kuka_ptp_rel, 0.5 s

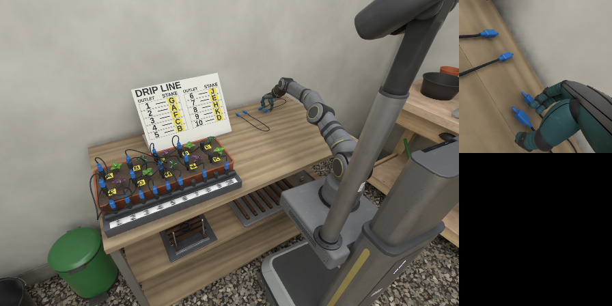R joints 17 72 29 26 -17 47 -28, 733 -74 862, 7 -10 -99, 96 28 4, 41, tips 13 12 104, 18 66 105, 4 66 105. Torso joints 466. Base. Camera -341 631 1544, 71 -31 -63, -40 -92 0

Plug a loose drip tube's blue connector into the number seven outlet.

PTP_REL {A1 0.40, A2 -0.42, A3 -0.64, A4 3.28, A5 -0.30, A6 -3.13, A7 0.99}
GRIP(41.4)
